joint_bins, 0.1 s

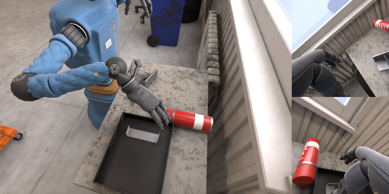R joints 137 85 -116 113 59 -67 61, 559 -493 952, 18 -1 -98, 88 -44 16, 96, tips 17 -13 122, 29 106 123, 6 107 125, -18 107 121. L joints 130 6 -65 115 92 -115 107, 365 -26 1109, 0 0 -100, -100 0 0, 96, tips 17 13 122, 29 -106 123, 6 -107 125, -18 -107 121. Torso joints 226. Camera 627 -788 1439, -19 59 -79, 97 26 -5

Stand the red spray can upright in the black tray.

127 129 129 125 134 139 111 255 128 128 128 128 128 128 128 128 128 128 128 128 128 128 128 128 128 128 128 255 128 128 128 128 128 128 128 128 128 128 128 128 128
